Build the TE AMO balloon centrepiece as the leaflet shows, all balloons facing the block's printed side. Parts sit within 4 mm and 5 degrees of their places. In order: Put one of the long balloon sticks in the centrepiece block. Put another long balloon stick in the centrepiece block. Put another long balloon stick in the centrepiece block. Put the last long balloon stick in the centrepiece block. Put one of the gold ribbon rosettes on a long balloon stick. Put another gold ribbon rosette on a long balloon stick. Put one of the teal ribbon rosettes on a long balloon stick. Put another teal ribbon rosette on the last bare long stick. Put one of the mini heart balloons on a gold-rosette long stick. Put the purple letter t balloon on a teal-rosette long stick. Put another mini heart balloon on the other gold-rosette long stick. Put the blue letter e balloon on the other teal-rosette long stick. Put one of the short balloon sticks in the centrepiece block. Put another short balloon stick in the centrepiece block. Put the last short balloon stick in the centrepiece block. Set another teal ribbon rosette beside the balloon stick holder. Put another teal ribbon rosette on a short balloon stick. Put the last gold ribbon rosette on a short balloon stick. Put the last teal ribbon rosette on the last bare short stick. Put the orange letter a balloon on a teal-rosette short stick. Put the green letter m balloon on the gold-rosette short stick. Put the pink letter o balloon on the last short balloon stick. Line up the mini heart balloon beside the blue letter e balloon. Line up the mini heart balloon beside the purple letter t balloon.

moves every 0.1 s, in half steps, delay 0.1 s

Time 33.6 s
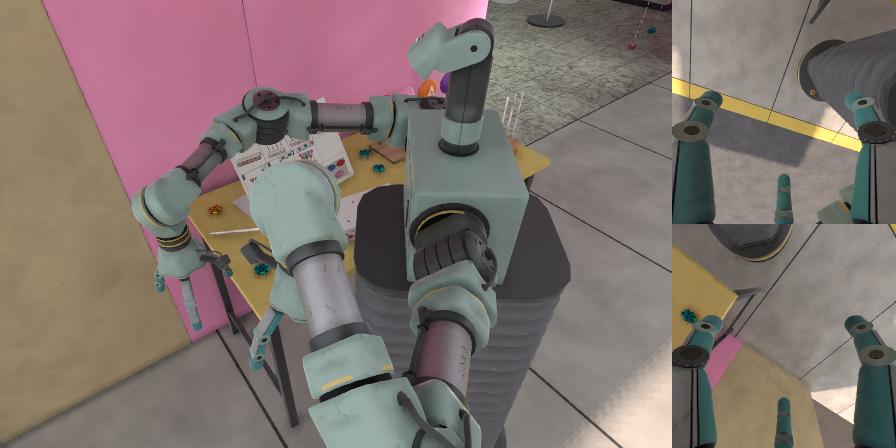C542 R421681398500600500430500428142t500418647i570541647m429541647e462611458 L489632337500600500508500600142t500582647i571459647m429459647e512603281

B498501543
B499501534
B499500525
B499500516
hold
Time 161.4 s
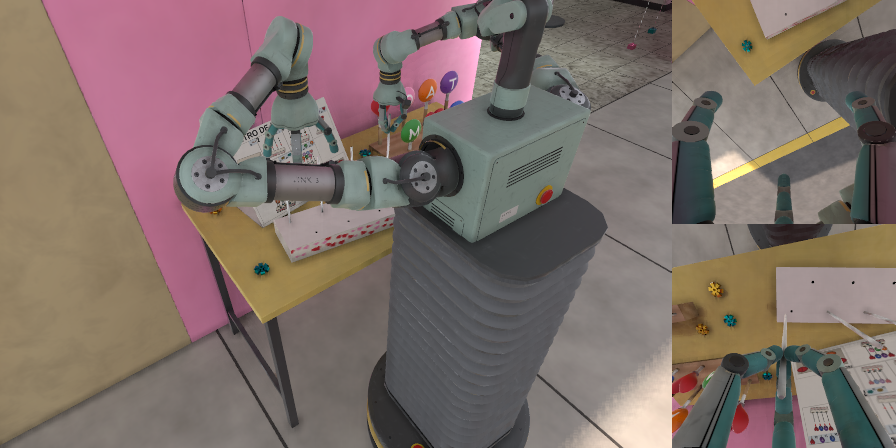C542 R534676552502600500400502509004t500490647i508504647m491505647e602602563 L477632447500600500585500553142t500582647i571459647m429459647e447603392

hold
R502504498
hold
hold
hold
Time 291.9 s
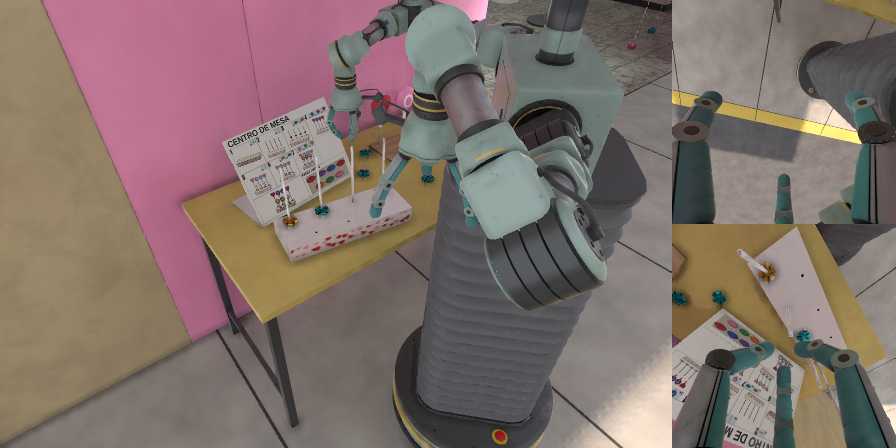C542 R504673542501600500441501419027t500479647i519511646m481511646e555604588 L530613388500600500520500598142t500582647i571459647m429459647e549584328

hold
R510494525500510500500
R515496553500520500500t500497500i502501500m498502500
R520516585500530500500
R523542603500536500500t500496500i503502500m496502500
R525572609500538500500t500496500i504502500m496502500
R525592605500538500500t500496500i504502500m496502500
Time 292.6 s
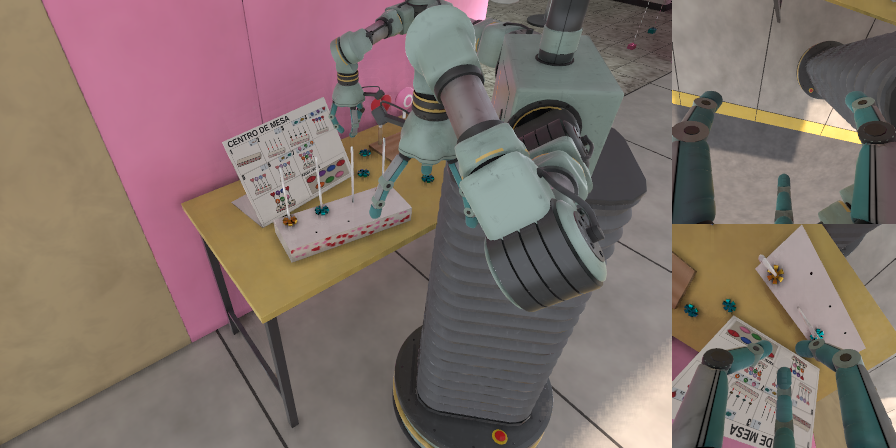C542 R506676555501600500428501430033t500475647i521512646m479512646e565607595 L531613388500600500520500598142t500582647i571459647m429459647e549584328

R526606594500536502500t500495500i505503500m495503500
R526610587502532502500e537550516
R525612581502530502500t500495500i505503500m495503500e529548510
R525614577502530502500t500496500
R527616574500530502500t500494500i505503500m495503500
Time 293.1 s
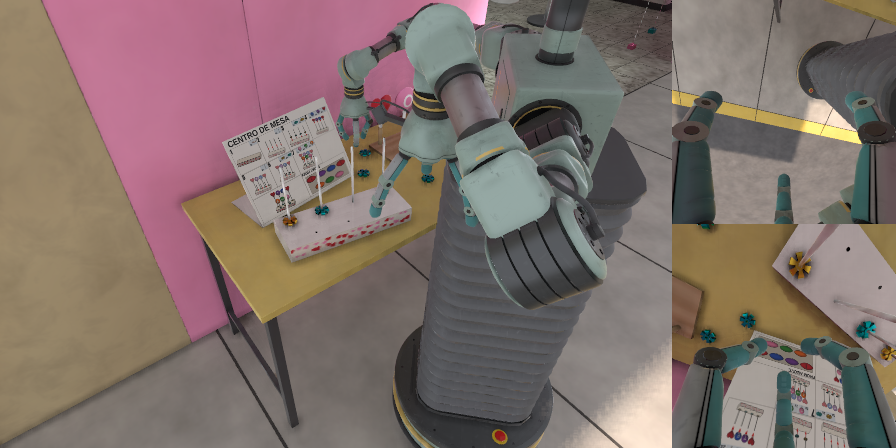C542 R511698573501600500414501449048t500468647i527516646m472516646e574618598 L531613388500600500520500598142t500582647i571459647m429459647e549584328

R529616576500530502500t500496500
R531614580500530500500t500496500i503502500m497502500
R531610582500530500500t500498500
R527596574502526502500
R522576561502522502500
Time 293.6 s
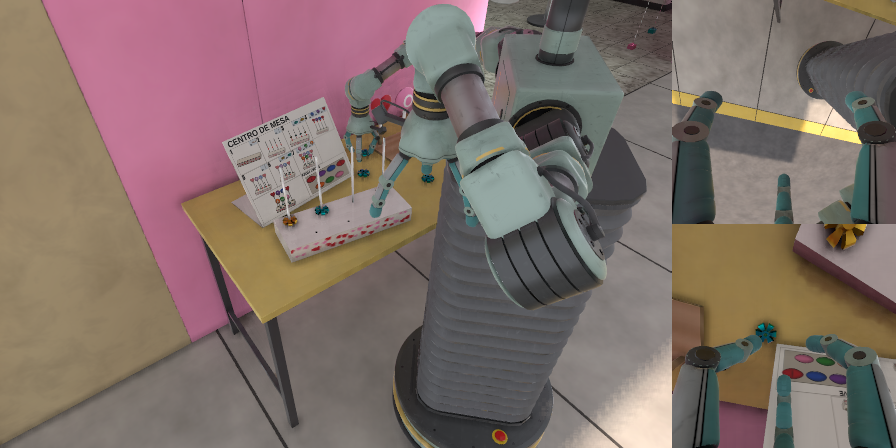C542 R516720588501600499406501467058t500463647i532519646m468519646e577627598 L531613388500600500520500598142t500582647i571459647m429459647e549584328

R514546537
R509522519500508502500
hold
hold
hold
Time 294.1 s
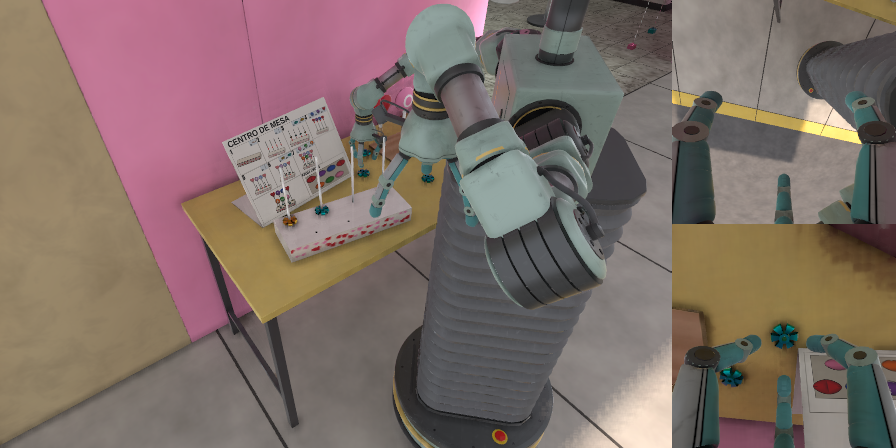C542 R519731596500600500403500477059t500462647i532519646m468519646e578632597 L531613388500600500520500598142t500582647i571459647m429459647e549584328

hold
hold
R500496498
hold
R500496496
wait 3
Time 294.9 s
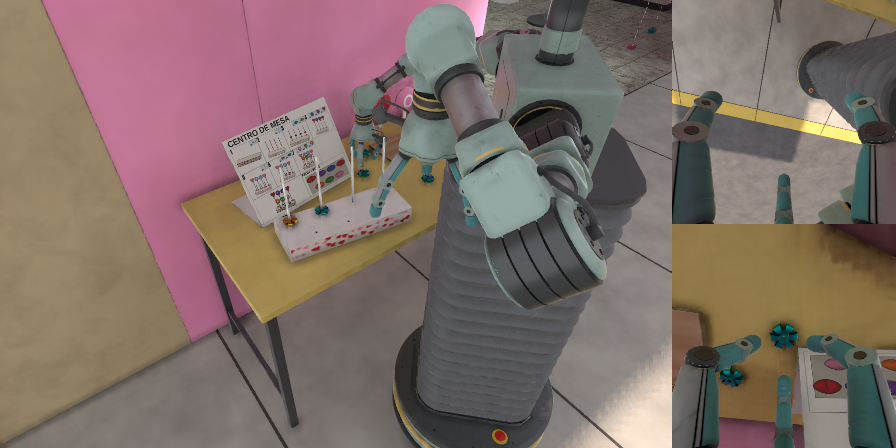C542 R519730595500600500403500477059t500462647i532519646m468519646e577632597 L531613388500600500520500598142t500582647i571459647m429459647e549584328

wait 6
R502518500500498500500
R502540500500496500500
R502558500
R500560502500496500500
R500556502
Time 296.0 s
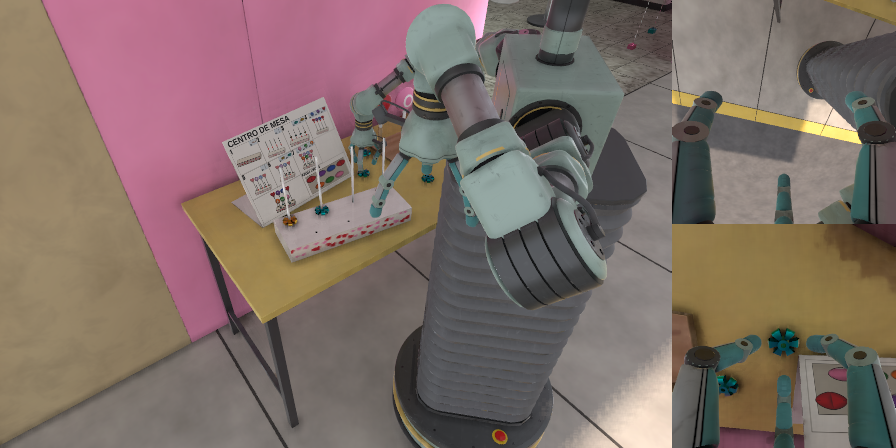C542 R519737596500600500403500475059t500462647i532519646m468519646e576635596 L531613388500600500520500598142t500582647i571459647m429459647e549584328

R502550500
R502532500
R502516500
hold
Rt500504500i497498500m503498500
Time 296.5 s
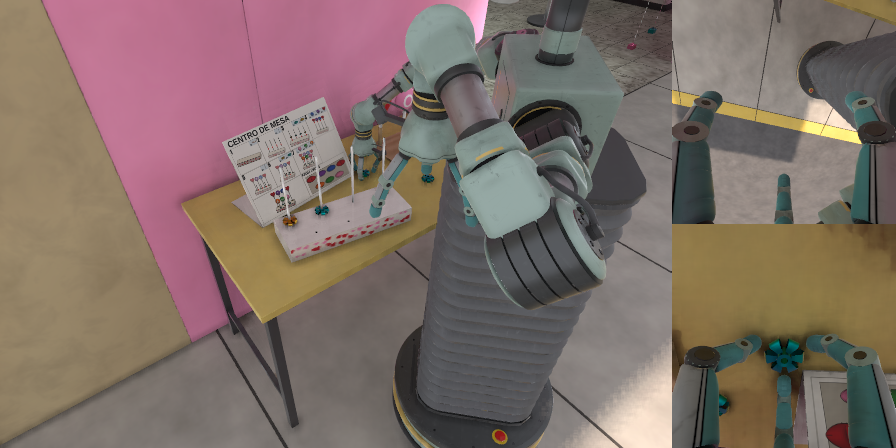C542 R519745596500600499403500474059t500462647i532519646m468519646e573641592 L531613388500600500520500598142t500582647i571459647m429459647e549584328

Rt500512500i490494500m510494500
Rt500512500
Rt500512500i490494500m510494500
Rt500503499i497498499m503498499
Rt500504498i495497498m504497498
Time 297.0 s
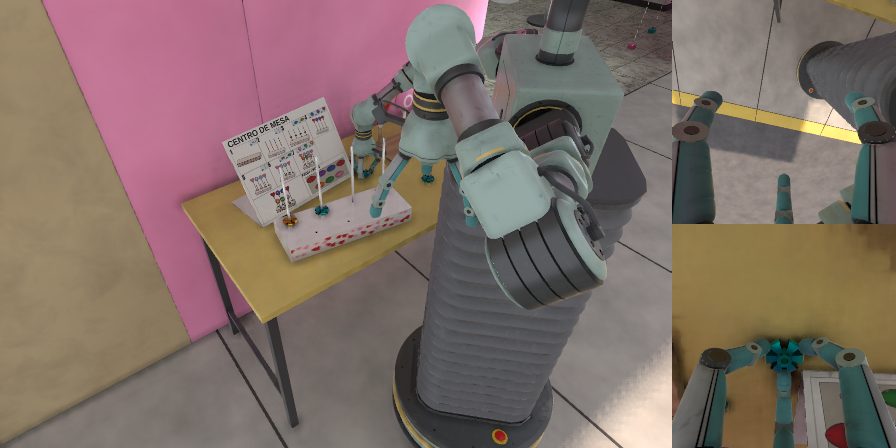C542 R519745596500600500403500474038t500474647i524514647m476514647e573641592 L531613388500600500520500598142t500582647i571459647m429459647e549584328

R502496500
R502484498i496497498
R502466498e501476510
R502446498
R504432498
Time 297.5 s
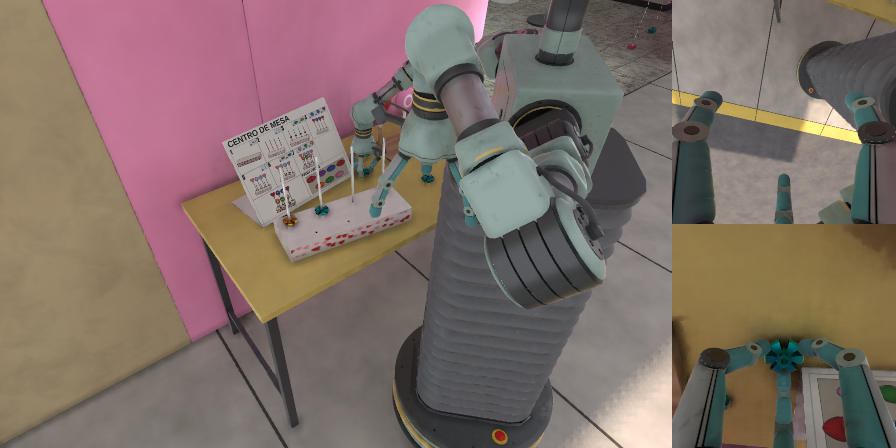C542 R519742596500600500403500474037t500474646i523514646m476513646e573640593 L530613388500600500520500598142t500582647i571459647m429459647e549584328

R504428498
R502434498
R502454498
hold
hold
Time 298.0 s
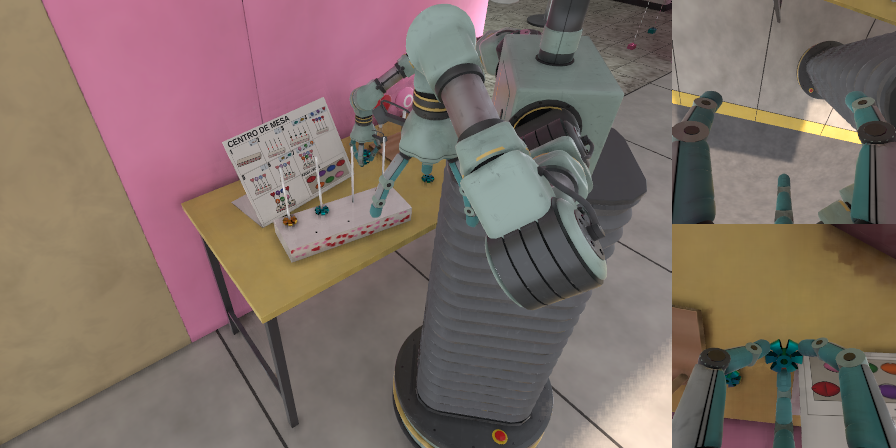C542 R519731595500600500403500474037t500474646i523514646m476513646e577632597 L531613388500600500520500598142t500582647i571459647m429459647e549584328

hold
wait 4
R495476488
R490452475
R485422455
R482402441
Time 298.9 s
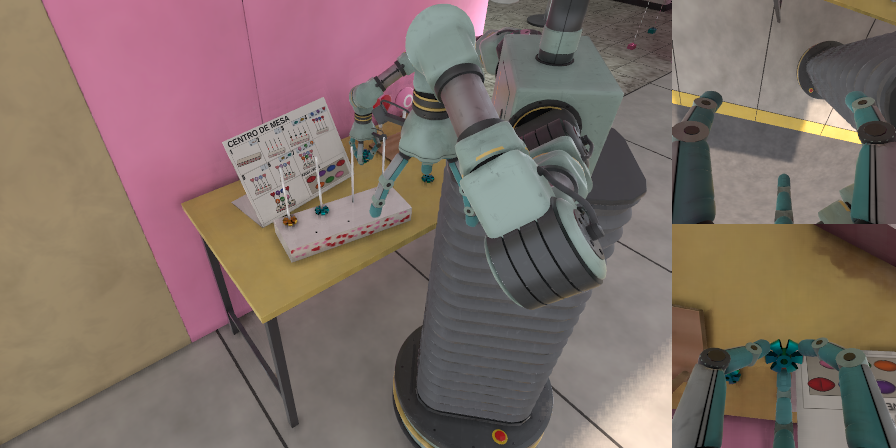C542 R518727594500600500403500474037t500474646i523514646m476513646e577630597 L531613388500600500520500598142t500582647i571459647m429459647e549584328

R481390427
R481386419e480444501
R481386417e476448498
R480388415e465444492
R478390415500502498500i498497499e463452488
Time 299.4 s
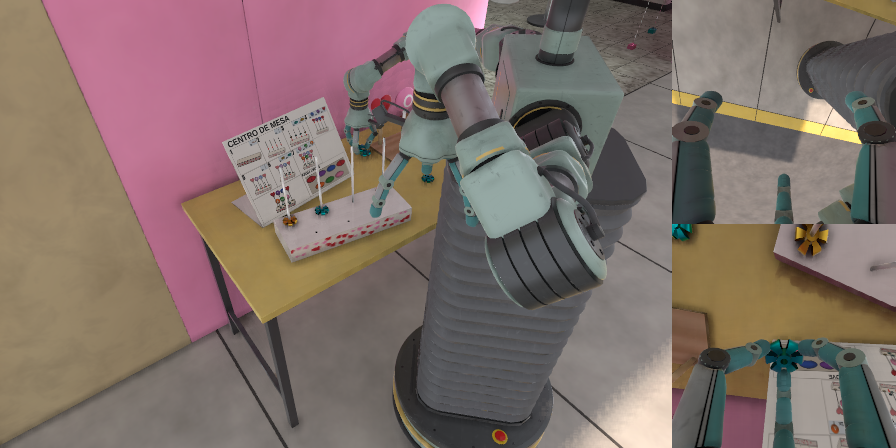C542 R514707580500600500403500474037t500474646i523514646m476513646e576620599 L531613388500600500520500598142t500582647i571459647m429459647e549584328

R478392413e457448485
R480392413
R480394409
R478398407
R474402404
